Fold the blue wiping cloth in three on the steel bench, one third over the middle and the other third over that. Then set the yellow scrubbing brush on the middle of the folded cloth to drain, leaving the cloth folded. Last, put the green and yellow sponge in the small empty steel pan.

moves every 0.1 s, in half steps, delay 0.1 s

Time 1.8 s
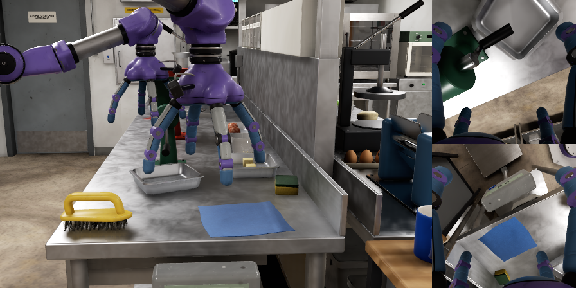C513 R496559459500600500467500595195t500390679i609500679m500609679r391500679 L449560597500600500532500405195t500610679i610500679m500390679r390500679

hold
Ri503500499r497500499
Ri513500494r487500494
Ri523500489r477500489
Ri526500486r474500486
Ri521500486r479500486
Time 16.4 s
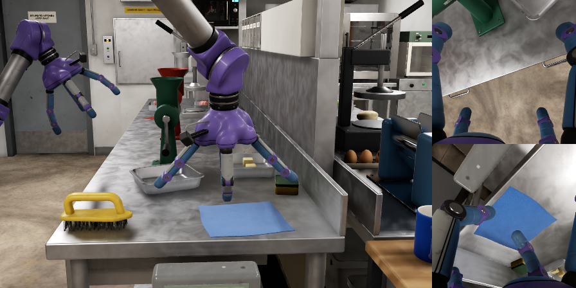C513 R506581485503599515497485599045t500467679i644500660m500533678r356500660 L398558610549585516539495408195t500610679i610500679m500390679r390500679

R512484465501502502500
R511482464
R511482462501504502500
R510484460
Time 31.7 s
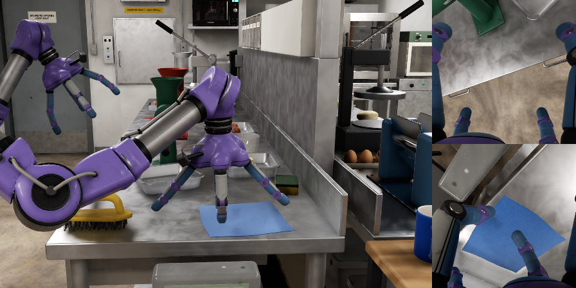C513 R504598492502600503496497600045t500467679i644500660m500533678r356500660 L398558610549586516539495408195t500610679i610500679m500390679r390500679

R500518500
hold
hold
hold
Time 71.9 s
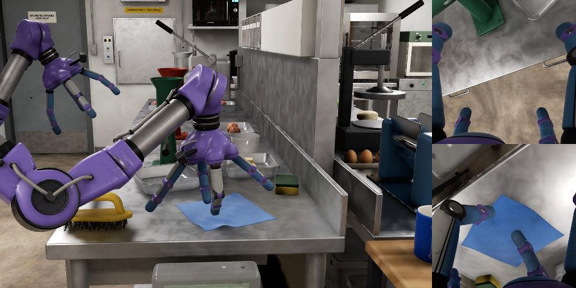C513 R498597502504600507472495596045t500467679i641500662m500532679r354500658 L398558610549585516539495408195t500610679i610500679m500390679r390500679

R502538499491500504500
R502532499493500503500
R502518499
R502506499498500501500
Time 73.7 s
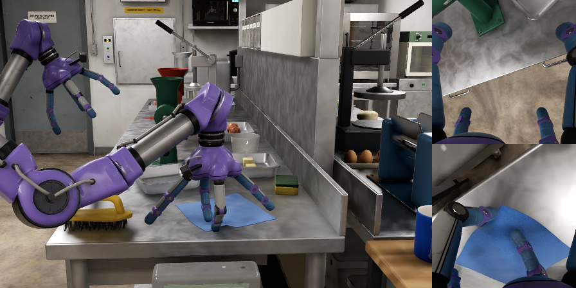C513 R498606501500600500472501596038t500470679i646500658m500529679r354500658 L398558610549585516539495408195t500610679i610500679m500390679r390500679

Rt500506500m500495500
Rt500505500
Rt500505500m500495500
Rt500505500m500496500
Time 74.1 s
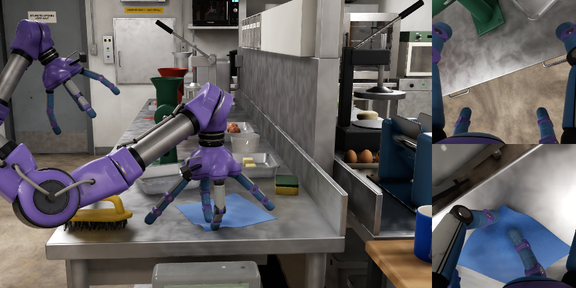C513 R498606501500600499472501596026t500477679i646500658m500523679r354500658 L398558610549585516539495408195t500610679i610500679m500390679r390500679

Rt500505500m500496500
Rt500505500m500496500
Rt500505500m500496500
Rt500505500m500495500
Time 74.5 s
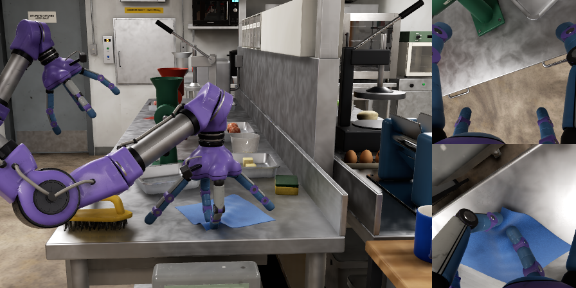C513 R498606501500600500472501596016t500483679i646500658m500519679r354500658 L398558610549585516539495408195t500610679i610500679m500390679r390500679

Rt500505500m500495500
Rt500504500m500495500
Rt500504500m500495500
Rt500505500m500495500
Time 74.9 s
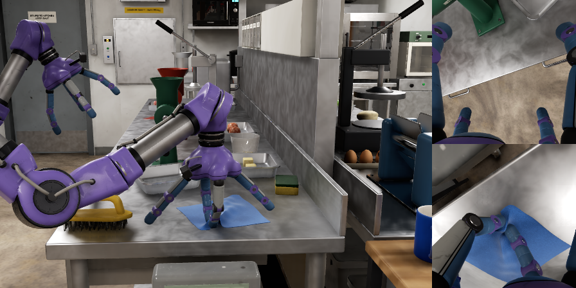C513 R498606502500600500472500596004t500490679i646500658m500514679r354500658 L398558610549585516539495408195t500610679i610500679m500390679r390500679

R499506498t500505500m500494500
R499506498m500494499
Rt500505498m500494497
Rt500511494i497500503m500487492r504500504
R499506498t500515491i493500506m500480488r507500506
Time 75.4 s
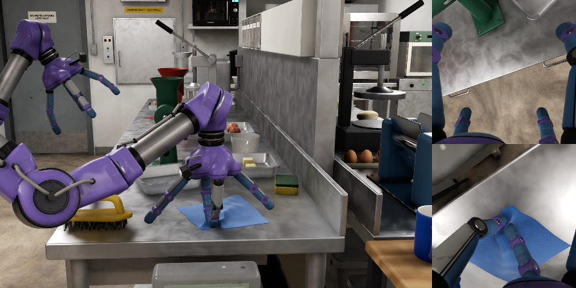C513 R498606502500600500472500596000t500492681i646500658m500512681r354500658 L398558610549585516539495408195t500610679i610500679m500390679r390500679

Rt500516491i493500506m500478487r508500506
Ri492500506r508500506
Ri492500506r508500506
Ri492500506r508500505
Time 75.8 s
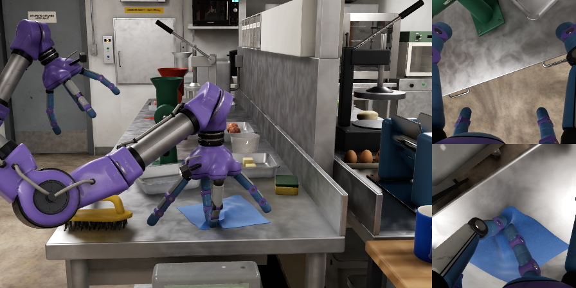C513 R498606501500600500472500596000t500493680i638500664m500512680r363500665 L398558610549585516539495408195t500610679i610500679m500390679r390500679

Ri492500505r508500505
Ri492500505r508500505
Rr508500505
Ri494500504r509500505
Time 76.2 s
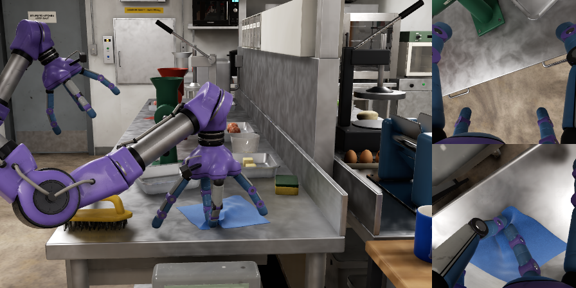C513 R498606501500600500472500596000t500493680i628500671m500512680r372500671 L398558610549585516539495408195t500610679i610500679m500390679r390500679

R499496498501500497500i495500503
R499480498504500494500i497500501r505500502
R498466501503500488500r504500501
R497464504495498480500i499500500r503500501
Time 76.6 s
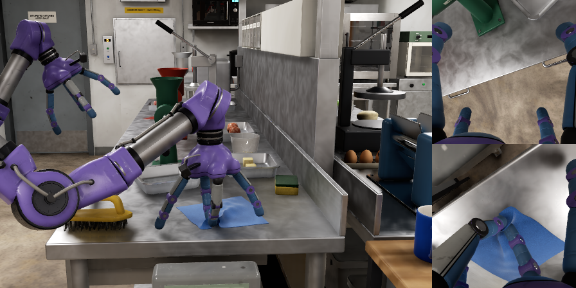C513 R498604501502600501472500596000t500493680i622500675m500512680r381500676 L398558610549585516539495408195t500610679i610500679m500390679r390500679

R495472507488498475500t500515491i496500502
R495478509482498471500i495500502
R495480509476500469500
R494480512471500472500i497500501
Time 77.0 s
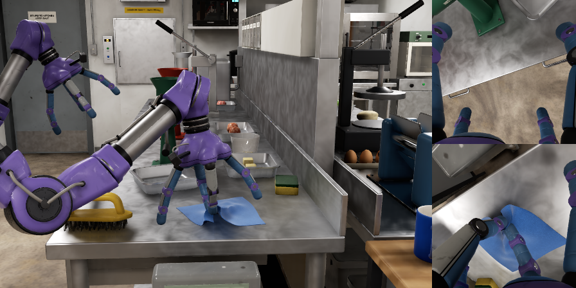C513 R498598502520598494471511595000t500494680i618500676m500512680r384500677 L398558610549586516539495408195t500610679i610500679m500390679r390500679

R494478512469500477500
R496478511468498480500
R495480509468498484500
R495484509469498490500
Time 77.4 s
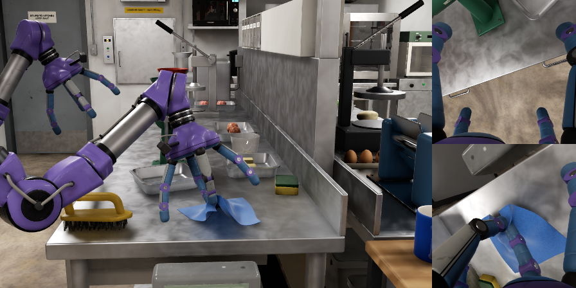C513 R498593504536590475475535590000t500494680i616500677m502512680r384500677 L398558610549586516539495408195t500610679i610500679m500390679r390500679

R499488507478500495500
R499494503
R500498500497500499500
R500502500
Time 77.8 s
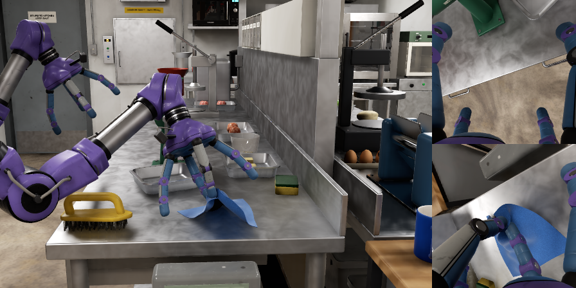C513 R497590504540583462476550583000t500494680i616500677m503512680r384500677 L398558610549586516539495408195t500610679i610500679m500390679r390500679

hold
R498500501
R498498514491496504500
R495496531482490509500
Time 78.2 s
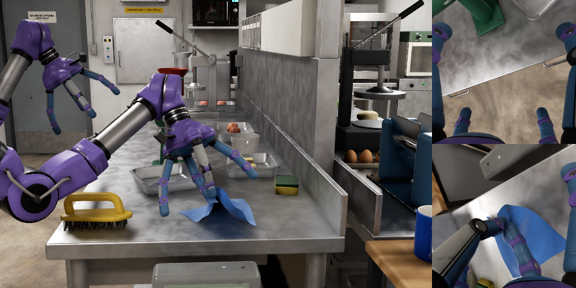C513 R497590504540583462476550583000t500494679i616500677m503512681r384500677 L398558610549585516539495408195t500610679i610500679m500390679r390500679

R491494546475486512500
R488498550472486516500
R482510551487488515500
R479522545505492511500m496477486
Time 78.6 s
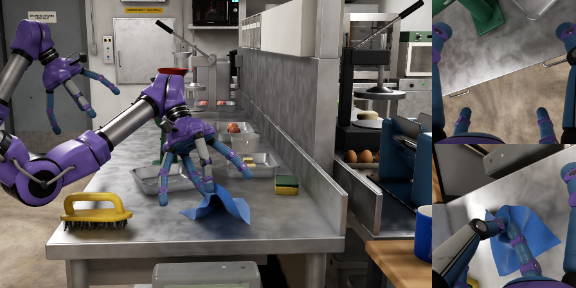C513 R496590511537580453466559573000t500495679i616500677m504512681r384500677 L398558610549586516539495408195t500610679i610500679m500390679r390500679

R483530526510496506500
R491536509506498504500
R504532485494500501500
R515524466484502499500
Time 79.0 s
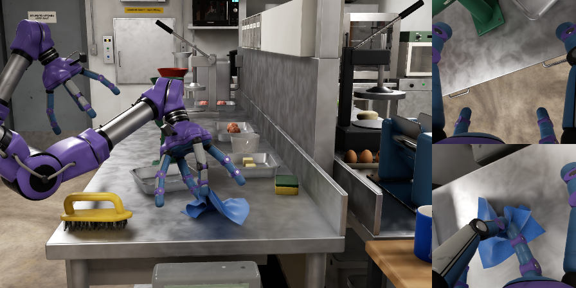C513 R492596519533583455458556571000t500496679i616500677m504512681r384500677 L398558610549586516539495408195t500610679i610500679m500390679r390500679

R520518459490500503500
R519520462505500506500
R517520465516500510500
R513518472519500513500
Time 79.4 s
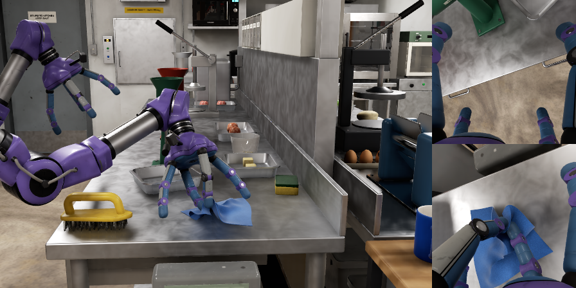C513 R496600511532581451457559569000t500496679i616500677m504512681r384500677 L398558610549585516539495408195t500610679i610500679m500390679r390500679

R507510483514500511500
hold
hold
hold
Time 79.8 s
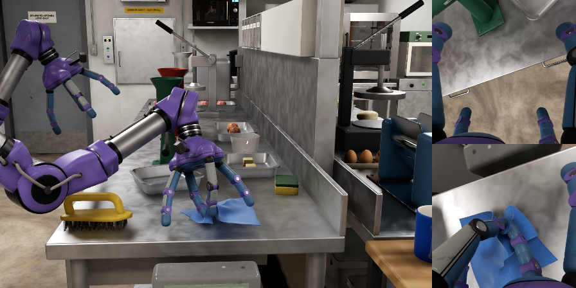C513 R497603507526587459453549574000t500496679i616500677m504512681r384500677 L398558610549585516539495408195t500610679i610500679m500390679r390500679

hold
R502498499t500512492i501500500m496478486
R503496496t500501496i509500496m496489491r491500496
R504496494t500485501i517500491m495509497r483500491
R504496494t500475501i522500486m495519499r478500487
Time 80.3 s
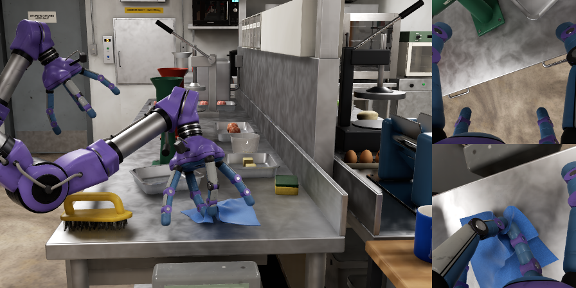C513 R497603507526587459453549574000t500495679i617500677m505512681r384500677 L398558610549585516539495408195t500610679i610500679m500390679r390500679

R504496494i520500486m497523500r484500489
R503494496t500485500i514500489m500515502r486500489
R503494496t500494500m500506501
R502492499
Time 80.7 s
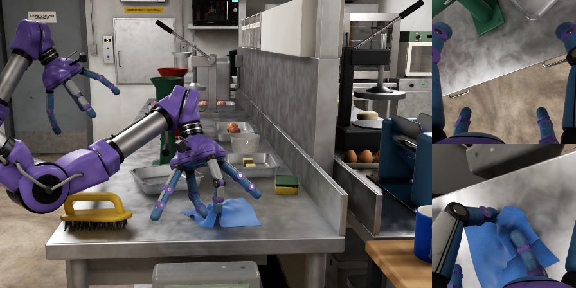C513 R498602506526587459453549574042t500470679i644500660m500532678r360500662 L398558610549585516539495408195t500610679i610500679m500390679r390500679

R493492512499500498500i503500497
R482490528498500496500i504500496
R475488536497500495500
R474488539497500495500
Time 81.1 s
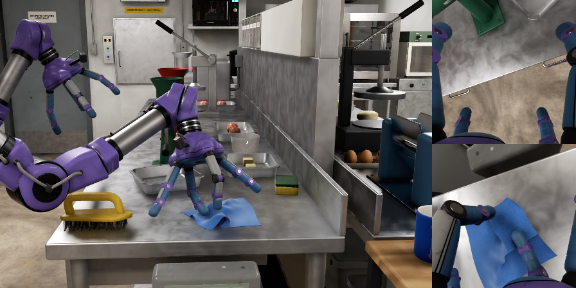C513 R497600508527587458454549574046t500467679i643500660m500533679r355500658 L398558610549586516539495408195t500610679i610500679m500390679r390500679

R472486540497500495500
R472482540499500494500i503500497
R476470534512500492500
R481458525523498489500
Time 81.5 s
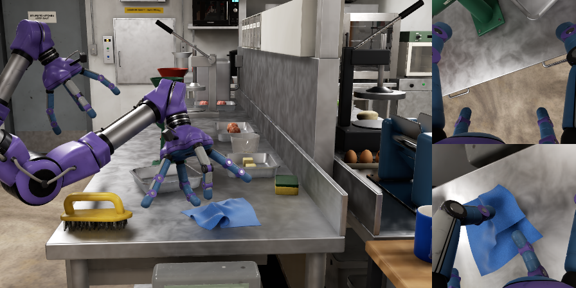C513 R491597517531585457456553573046t500467679i643500660m500533679r355500658 L398558610549586516539495408195t500610679i610500679m500390679r390500679

R485458516525498488500
R488464512523498491500i503500497
R494480505513498496500
R500492500
